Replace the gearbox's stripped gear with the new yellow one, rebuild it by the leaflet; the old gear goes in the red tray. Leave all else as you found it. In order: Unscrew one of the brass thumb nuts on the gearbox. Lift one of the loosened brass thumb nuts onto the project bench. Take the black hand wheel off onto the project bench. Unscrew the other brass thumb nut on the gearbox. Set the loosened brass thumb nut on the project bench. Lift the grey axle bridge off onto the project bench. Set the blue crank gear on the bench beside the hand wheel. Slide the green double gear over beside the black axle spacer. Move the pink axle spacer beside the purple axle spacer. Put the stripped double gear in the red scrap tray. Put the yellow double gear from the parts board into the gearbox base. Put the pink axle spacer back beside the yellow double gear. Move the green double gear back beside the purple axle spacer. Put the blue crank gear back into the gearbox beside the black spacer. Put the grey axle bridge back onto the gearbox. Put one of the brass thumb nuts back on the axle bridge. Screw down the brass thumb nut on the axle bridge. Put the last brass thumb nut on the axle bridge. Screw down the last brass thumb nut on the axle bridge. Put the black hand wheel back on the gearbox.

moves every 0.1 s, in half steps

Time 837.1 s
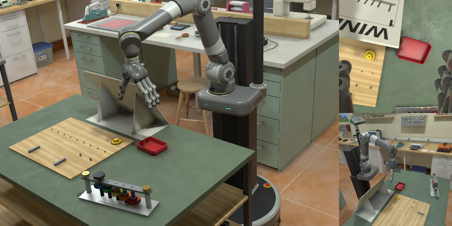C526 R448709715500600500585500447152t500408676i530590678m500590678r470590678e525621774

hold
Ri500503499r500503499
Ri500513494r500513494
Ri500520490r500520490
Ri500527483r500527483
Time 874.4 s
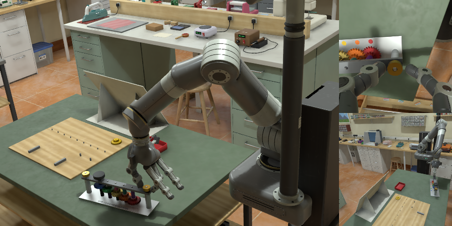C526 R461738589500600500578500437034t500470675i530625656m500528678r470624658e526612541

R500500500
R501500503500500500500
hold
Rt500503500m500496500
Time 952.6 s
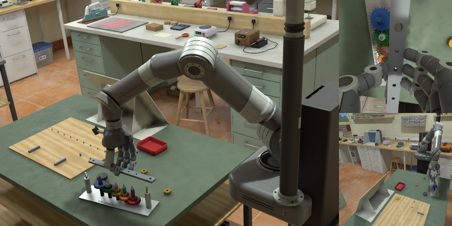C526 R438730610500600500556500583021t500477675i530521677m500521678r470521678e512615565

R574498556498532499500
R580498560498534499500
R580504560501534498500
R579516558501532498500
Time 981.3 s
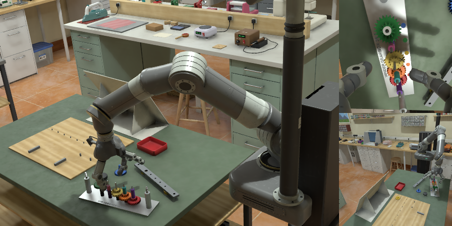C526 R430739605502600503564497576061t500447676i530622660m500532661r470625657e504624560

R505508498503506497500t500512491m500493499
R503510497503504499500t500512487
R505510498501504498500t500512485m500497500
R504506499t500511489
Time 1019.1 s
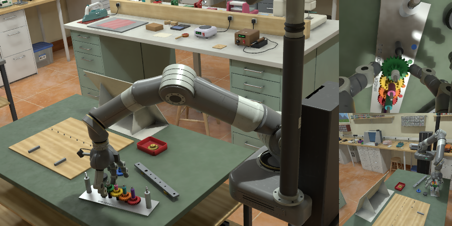C526 R423750608501600501534499594050t500462675i530599675m500535678r470594676e496633562

R499462502t500493500i500507496m500507500r500509496
R501440504t500495500i500514491r500519490
R502428511i500514491r500518490
R505432534i500514490r500516490
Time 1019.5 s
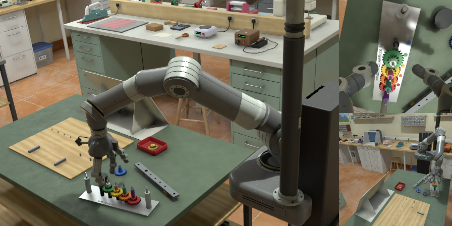C526 R423736610500600501534498594061t500457675i530613667m500541678r470612667e500628563

R509446558498498499500i500513490r500512491
R509468582498496499500r500510492e496500541
R511488595i500506495
R511498600500498500500r500504497
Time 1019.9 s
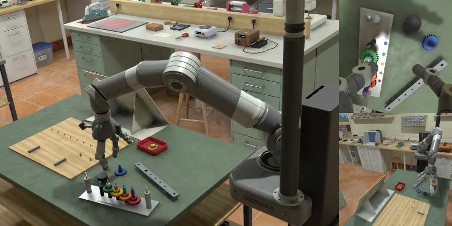C526 R425730629501600501532499595062t500456675i530624658m500541678r470623658e500627571

R514502598500496500500
R513508596
R510520591499498502500
R508536567499498502500
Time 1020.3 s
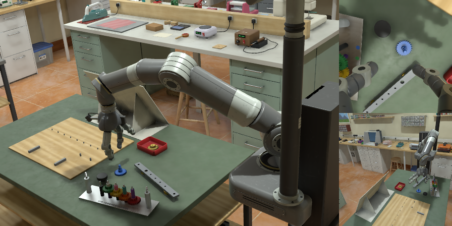C526 R428733649500600500530500595062t500456675i530624657m500541678r470625657e497632585

R506548542
R503554522
R502558511
R502550507
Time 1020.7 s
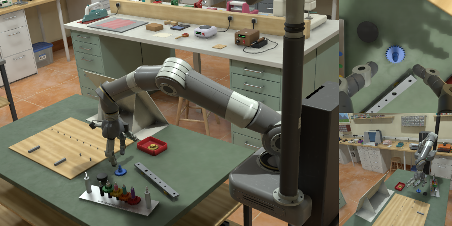C526 R428746654501600500530500596062t500456675i530624657m500541678r470625657e494638590

R501538503
R500520500
hold
hold
hold
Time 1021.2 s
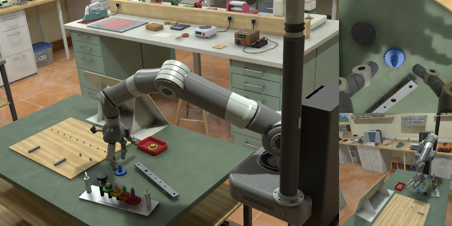C526 R428749654500600500530500595062t500456675i530624657m500541678r470625657e492640590

R500500500
R500502500t500504500m500496500
R500514500m500495500
R500528500t500504500m500495500
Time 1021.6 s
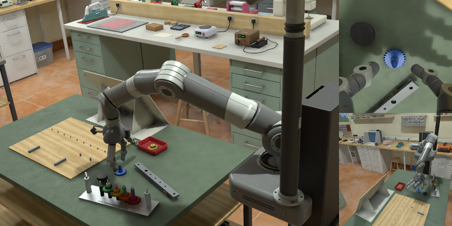C526 R428751654500600500530500595056t500459675i530624657m500538678r470625657e492640591

R500534500t500504500m500495500
R500532500t500504500m500495500
R503518499t500504500m500495500
R500504500t500504500m500495500
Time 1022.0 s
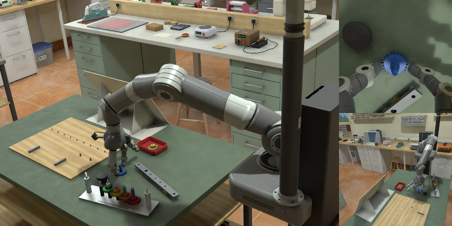C526 R428757654500600500530500595046t500463675i530624657m500532678r470625657e491643591

R500498500t500504500m500495500
Rt500504500m500495500
Rt500504500m500495500
Rt500504500m500495500
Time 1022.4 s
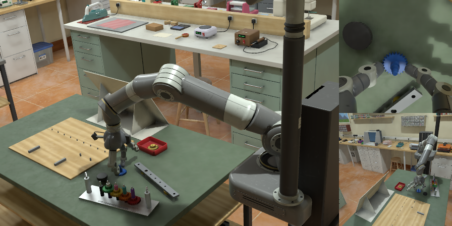C526 R428757654500600500530500595035t500467675i530624657m500526678r470625657e491643591

Rt500504500m500495500
Rt500504500m500495500
Rt500504500m500495500
Rt500504500m500495500
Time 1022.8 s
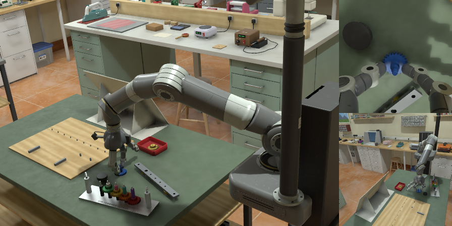C526 R428757654500600500530500595025t500472675i530624657m500520678r470625657e491643591

Rt500504500m500495500
Rt500504501m500495500
Rt500504501m500495500
Rt500504500m500495500
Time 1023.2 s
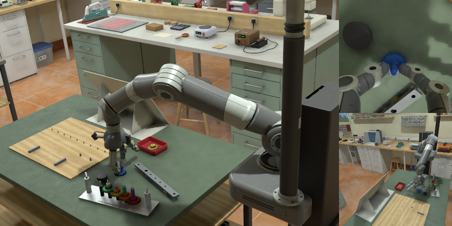C526 R428757654500600500530500595015t500476676i530624657m500515678r470625657e491643591

Rt500505500m500495500
Rt500505500m500498500
Rt500503499m500495498
Rt500505497i500497503m500490495r500497503
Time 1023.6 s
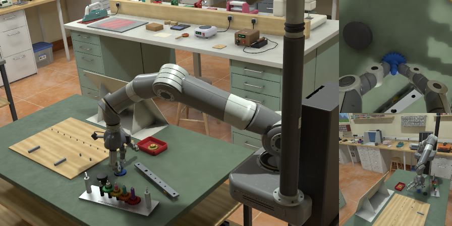C526 R428757654500600500530500595011t500479676i530624657m500513678r470625657e491643591

Rt500504498i500496504m500492496r500495504
Rt500506498i500495504m500492497
R500496500m500493498r500497503
R500482500r500495504
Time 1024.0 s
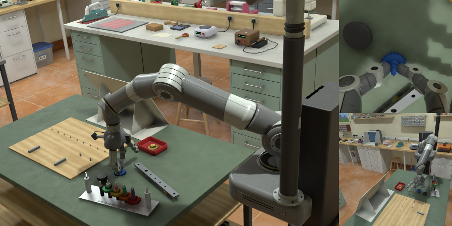C526 R428756654500600500530500595009t500479676i530616665m500512678r470619662e491643591

R500462500i500502498
R499440497m500492497r500498502
R498424493t500504499r500498501e515470486
R495418485498502499500r500499500e515470482
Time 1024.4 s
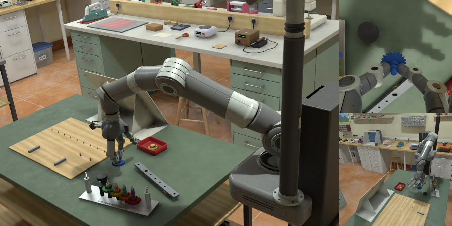C526 R428742653500600500530500595009t500479676i530614666m500512678r470615665e494637589

R492422474498504499500
R485436452500510500500r500499500
R478450431501514498500
R470472411499516497500
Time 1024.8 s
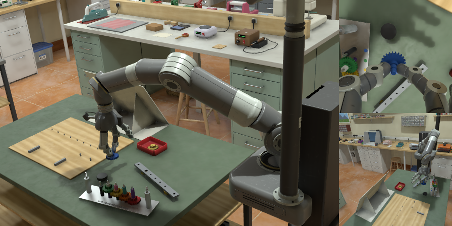C526 R424729640500600500538500593009t500479676i530614666m500511678r470613665e497631582

R468492404501516498500
R470502405500518500500
R469502406500518500500t500506498m500492497r500500501
R475510421498514499500t500507498i500504497m500491497r500499502
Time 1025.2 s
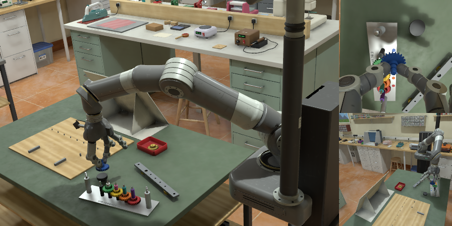C526 R417729619500600501550499587009t500479676i530614666m500511678r470614665e497631570

R482520443498510499500i500503498m500490496r500497503
R490528467t500508497i500502498m500488495r500497502
R496530486500502500500t500509497i500499500m500487494r500499500
R499520497i500499501m500486494r500499500
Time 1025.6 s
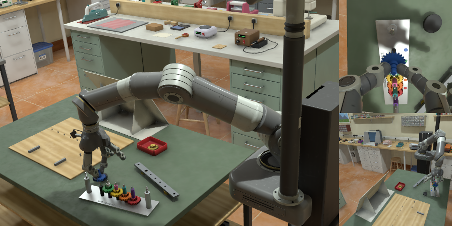C526 R415735613501600500553499585008t500480676i530614665m500511678r470611668e495634565

R500506500t500510496i500494504m500485493r500496502
Rt500511496m500484493r500493504
Ri500497502m500483492r500492504
R500500500500498500500t500512496m500482492r500493504
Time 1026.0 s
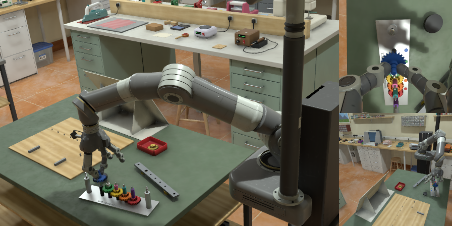C526 R415735613500600500553500585007t500480676i530606672m500511678r470603672e495634565

R500506500503492499500t500513495i500505497m500481491r500495503
R500512500504488499500i500503498m500480490r500495503
R498516499504492499500
R500516500505496498500t500514494i500499500m500479490r500496502
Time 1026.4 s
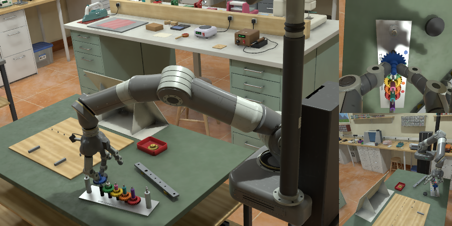C526 R415738613501600503548497588007t500481676i530609670m500510677r470598675e495635564

R500510500
Ri500497502r500497501
Ri500494503
hold
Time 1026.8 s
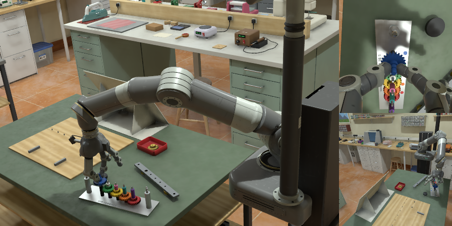C526 R415739613502600504547495588006t500481675i530603673m500511678r470595676e494636564

R500502500
R502508501i500495502
R502514501
R500516500i500495502
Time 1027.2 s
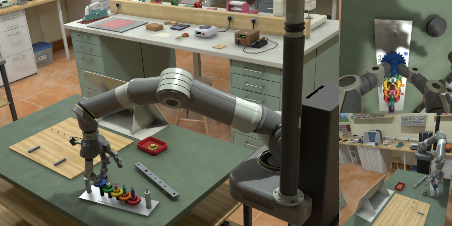C526 R415741613502600504547496588006t500481675i530598675m500511678r470595676e494637564

R500514500
R500508500
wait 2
Rt500513495i500499501m500485493
Rt500501501i500498501m500492498r500499500
